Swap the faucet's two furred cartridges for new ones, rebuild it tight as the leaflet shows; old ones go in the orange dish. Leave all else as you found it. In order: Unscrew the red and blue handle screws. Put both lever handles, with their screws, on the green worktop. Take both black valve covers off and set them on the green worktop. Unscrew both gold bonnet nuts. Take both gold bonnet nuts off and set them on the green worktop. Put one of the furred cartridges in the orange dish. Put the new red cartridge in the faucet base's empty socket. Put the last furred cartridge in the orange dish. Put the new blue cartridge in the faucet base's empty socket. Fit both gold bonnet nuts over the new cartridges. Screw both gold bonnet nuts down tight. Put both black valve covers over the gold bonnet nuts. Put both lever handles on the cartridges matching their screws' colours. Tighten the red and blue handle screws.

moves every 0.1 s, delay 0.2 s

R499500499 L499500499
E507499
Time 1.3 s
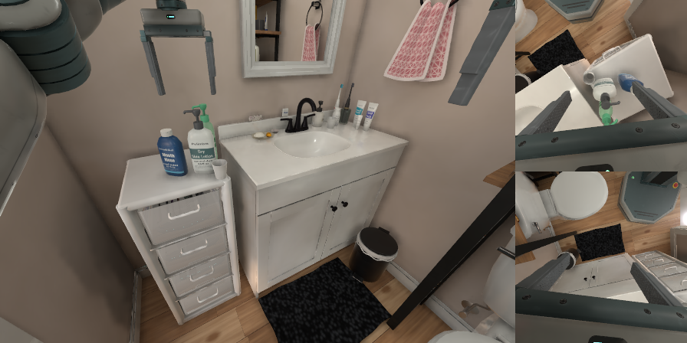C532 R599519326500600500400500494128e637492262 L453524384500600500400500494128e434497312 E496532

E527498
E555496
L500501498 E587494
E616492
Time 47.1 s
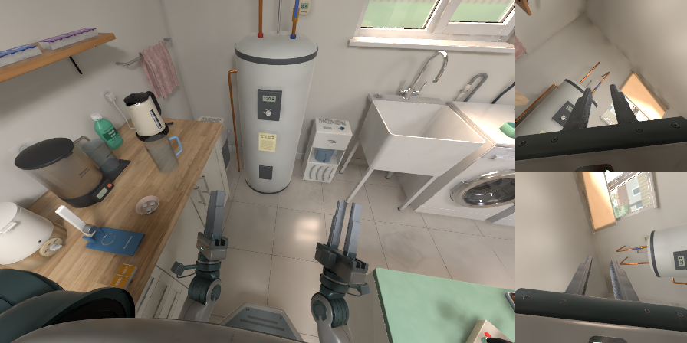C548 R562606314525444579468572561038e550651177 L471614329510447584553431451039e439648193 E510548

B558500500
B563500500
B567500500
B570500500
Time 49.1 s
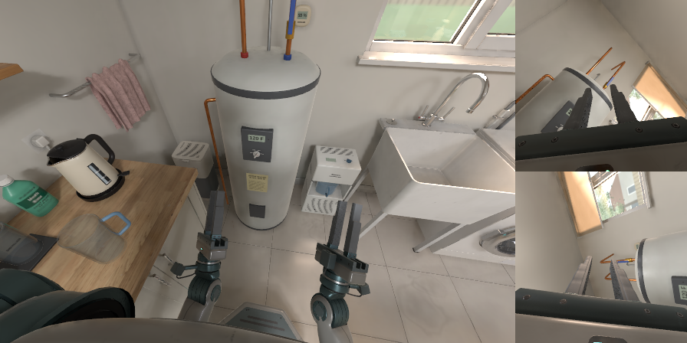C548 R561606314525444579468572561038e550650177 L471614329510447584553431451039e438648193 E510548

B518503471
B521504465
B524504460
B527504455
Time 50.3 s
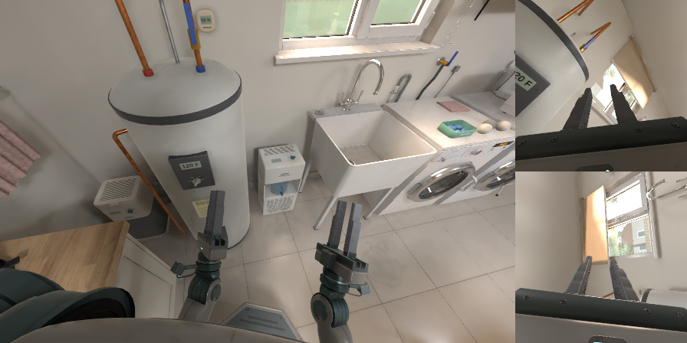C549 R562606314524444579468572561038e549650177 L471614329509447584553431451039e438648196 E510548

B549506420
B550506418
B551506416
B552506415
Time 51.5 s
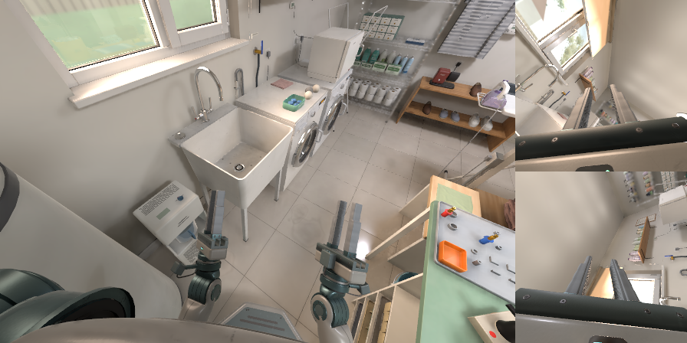C549 R562606314524444579468573561038e549650177 L471614329509447584553431451039e438648196 E510548

B549506419
B548506422
B546506425
B544505429
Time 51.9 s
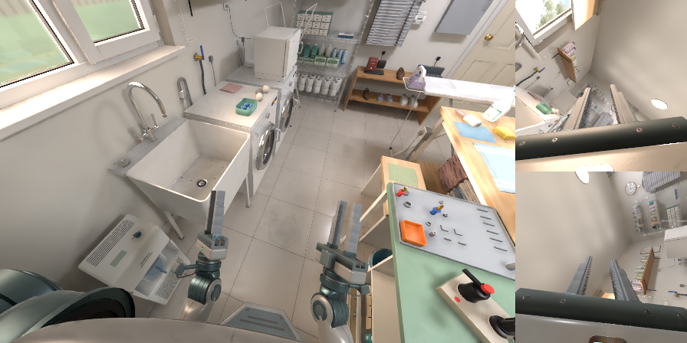C549 R562606314524444579468573561038e549650177 L471614329509447584553431451039e438648196 E510548

B541505432
B539505436
B536505440
B534505444
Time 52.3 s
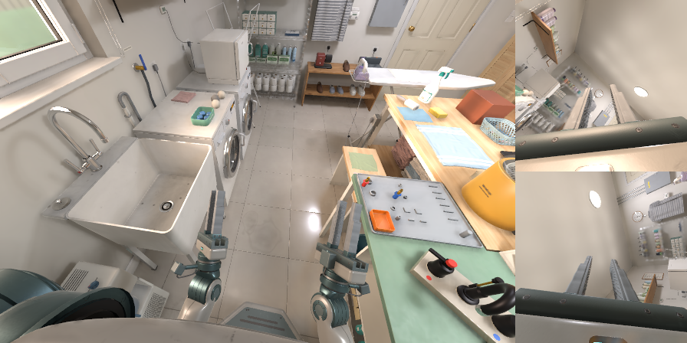C549 R562606313524444579468573561038e550650176 L471614329509447584553431451039e438648191 E510548

B531505449
B528505454
B525504459
B521503464
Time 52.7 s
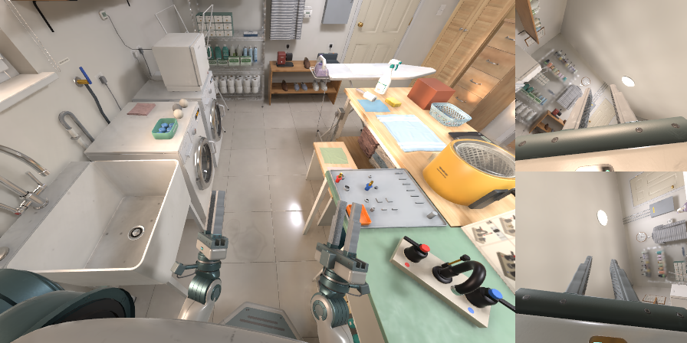C549 R562606313524444579468573561038e549650176 L471614329509447584553431451039e438648193 E510548

B518503470
B515502476
B511502482
B507501488
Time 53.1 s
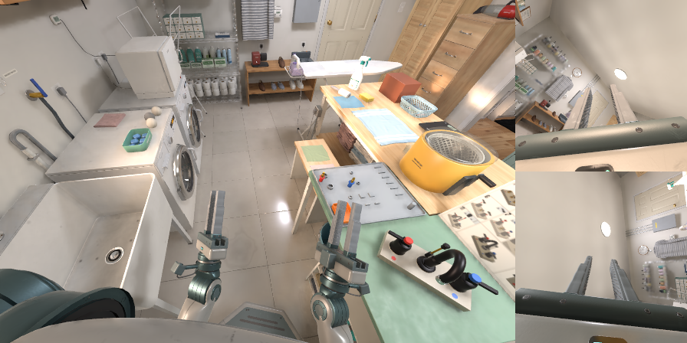C549 R561606314525444579468572561038e550650176 L471614329509447584553431451039e438648192 E510548

B504501493
B502501496
B502502492
B505504485
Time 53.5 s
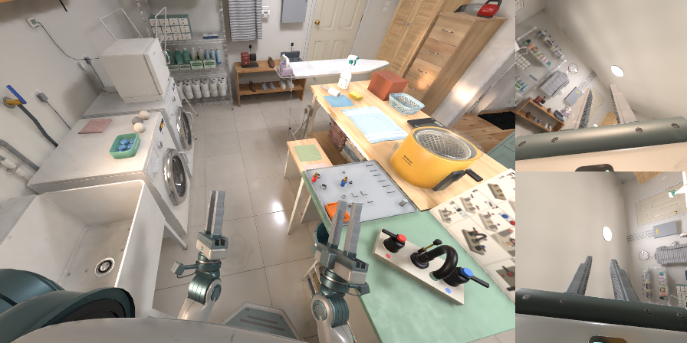C549 R561606314525444579468572561038e550650176 L471614329509447584553431451039e438648191 E510548

B508506476
B510508467
B512509459
B515511452
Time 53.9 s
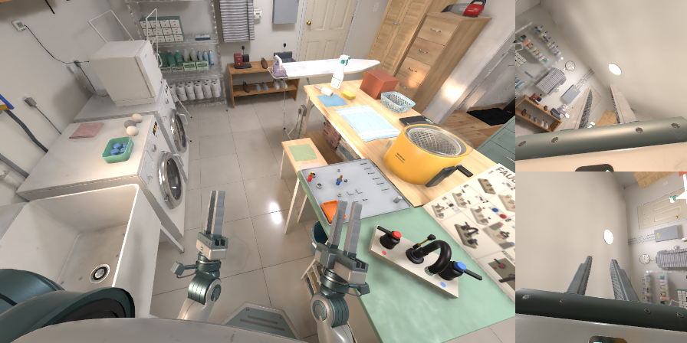C548 R561606314525444579468572561038e549650176 L471614329510447584553431451039e438648193 E510548

B517513445
B519514438
B521515432
B523516428
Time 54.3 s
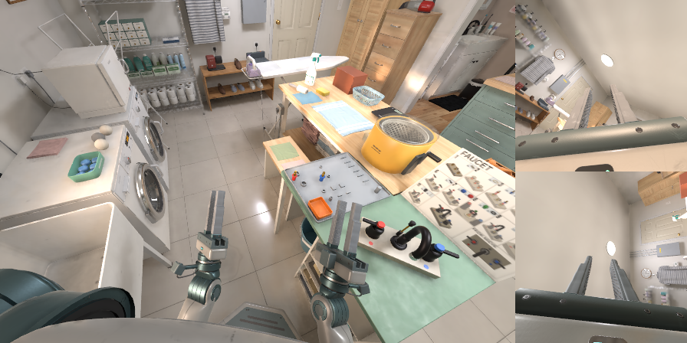C549 R561606314525444579468572561038e548650176 L471614329510447584553431451039e437648194 E510548

B524517424
B525517420
B526518418
B526518417
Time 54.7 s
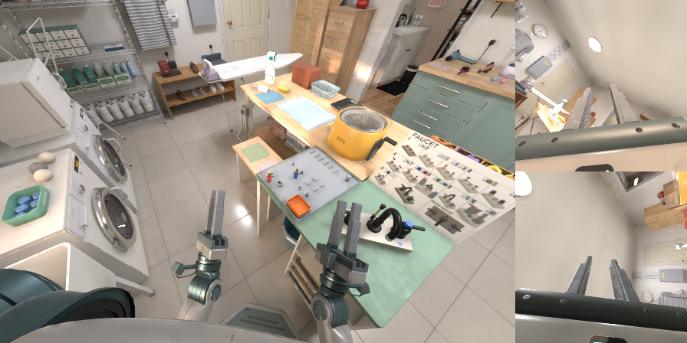C549 R562606314524444579468572561038e548650176 L471614329509447584553431451039e437648195 E510548

B527518416
B527518416
B526518417
B525517420
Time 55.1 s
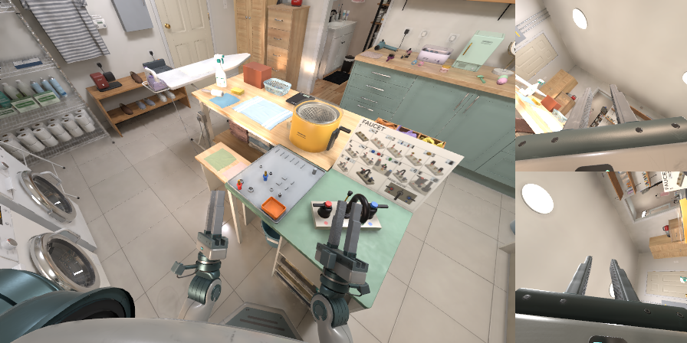C549 R562606314524444579468572561038e548650176 L471614329509447584553431451039e437648195 E510548

B524517423
B523516427
B521515431
B520514436
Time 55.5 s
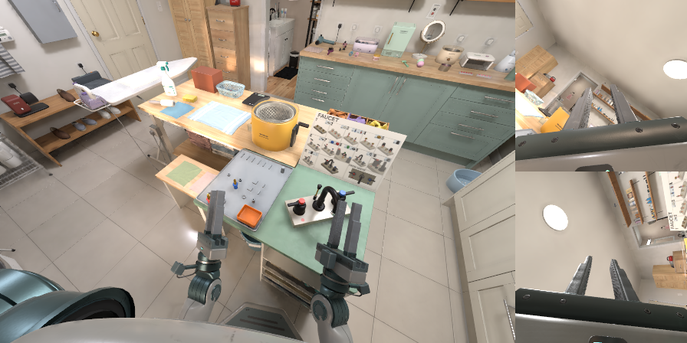C549 R562606314524444579468573561038e548650176 L471614329509447584553431451039e437648194 E510548

B518513443
B515512450
B513510457
B511508464
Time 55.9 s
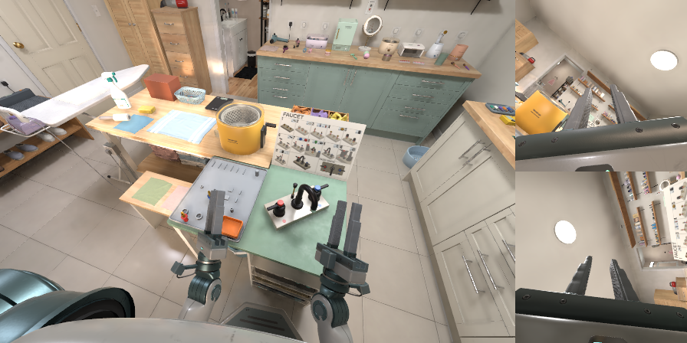C549 R562606313524444579468573561038e550650175 L471614329509447584553431451039e439648191 E510548

B508506473
B505504482
B503502490
hold
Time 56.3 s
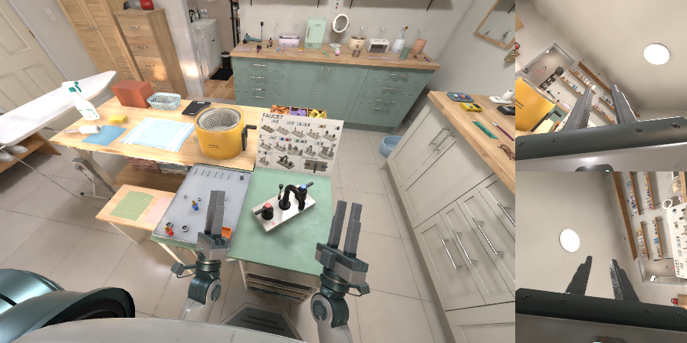C549 R562606313524444579468573561038e550650175 L471614329509447584553431451039e438648192 E510548

hold
hold
R500497497505493496500 L505498501503504506500
R500494494510486491500 L511496503506508512500
